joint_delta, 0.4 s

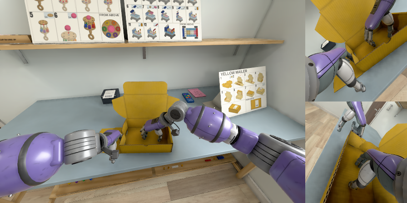R joints 85 36 -64 98 74 -61 -21, 510 -36 17, 1 0 -100, 31 95 0, 58, tips 15 11 124, 21 85 125, 4 83 125, -13 83 121. L joints 93 55 -83 131 33 -74 71, 456 125 39, 0 -1 -100, -99 17 0, 58, tips 15 3 124, 15 -97 125, 6 -44 74, -10 -40 66. Torso joints 363. Base. Head -6 35. Camera 191 -9 479, 81 -8 -58, -10 -100 0

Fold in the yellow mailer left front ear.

R493496493488496503493503t500501500i500504501m499504502r500500500 L501417498483477382605461t501472500i502527500m500500495r500500495 B500500500
